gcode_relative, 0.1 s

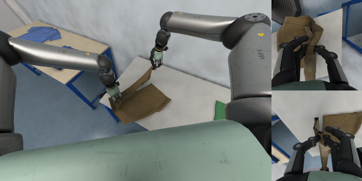R 656 -225 1061, 12 6 -99, -86 -49 -14, 0, tips 0 2 140, 23 31 146, 0 14 151, -23 31 147. L 462 99 984, 10 4 -99, 85 52 11, 0, tips 0 -7 138, 23 -31 147, 0 -20 150, -23 -31 147. Base. Head -8 58. Camera 125 -10 1565, 52 -7 -85, -14 -99 0

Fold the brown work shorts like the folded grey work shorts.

T1 G91 G1 X-1.8 Y-0.7 Z-1.0
T2 G91 G1 X-0.3 Y-0.5 Z-0.5
